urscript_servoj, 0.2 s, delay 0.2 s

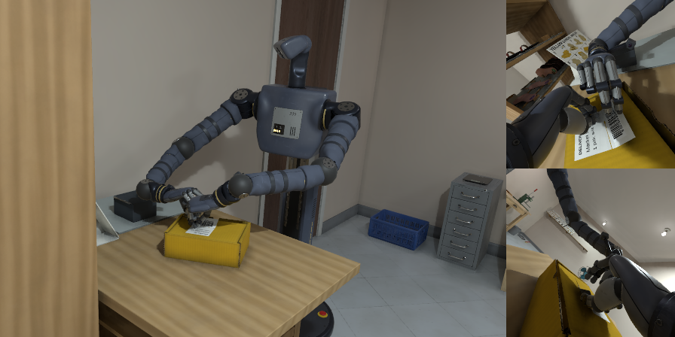R joints 51 27 -58 49 -32 78 67, 578 -80 115, 4 78 -62, -16 62 77, 27, tips 15 25 125, 24 67 125, 7 67 125, -10 40 66, -22 39 59. L joints 62 7 -62 49 96 -56 -44, 628 -69 99, -12 -27 -96, -36 91 -21, 0, tips 16 -45 123, 25 -49 125, 6 -47 123, -10 -43 56, -22 -42 51. Torso joints 725. Base. Camera 1723 668 661, -86 -43 -27, -46 88 7
servoj([0.8910, 0.4779, -1.0116, 0.8552, -0.5656, 1.3566, 1.1780]) # right
rq_move(182) # right
set_thumb([0.015, 0.025, 0.125]) # right
set_index([0.024, 0.067, 0.125]) # right
set_middle([0.007, 0.067, 0.125]) # right
set_ring([-0.010, 0.040, 0.066]) # right
set_little([-0.022, 0.039, 0.059]) # right
servoj([1.0878, 0.1284, -1.0867, 0.8580, 1.6768, -0.9764, -0.7718]) # left
rq_move(255) # left
set_thumb([0.016, -0.045, 0.123]) # left
set_index([0.025, -0.049, 0.125]) # left
set_middle([0.006, -0.047, 0.123]) # left
set_ring([-0.010, -0.043, 0.056]) # left
set_little([-0.022, -0.042, 0.051]) # left
set_torso([0.725])
set_base([0.000, 0.000, 0.0000])

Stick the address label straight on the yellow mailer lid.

servoj([0.8930, 0.4741, -1.0117, 0.8469, -0.5654, 1.3605, 1.1766]) # right
rq_move(181) # right
set_thumb([0.014, 0.024, 0.125]) # right
set_index([0.024, 0.068, 0.125]) # right
set_middle([0.007, 0.066, 0.125]) # right
set_little([-0.021, 0.039, 0.059]) # right
servoj([1.0785, 0.1222, -1.0786, 0.8417, 1.6921, -0.9880, -0.8017]) # left
set_thumb([0.017, -0.063, 0.114]) # left
set_index([0.021, -0.040, 0.121]) # left
set_middle([0.005, -0.040, 0.119]) # left
set_base([0.000, 0.000, 0.0002])
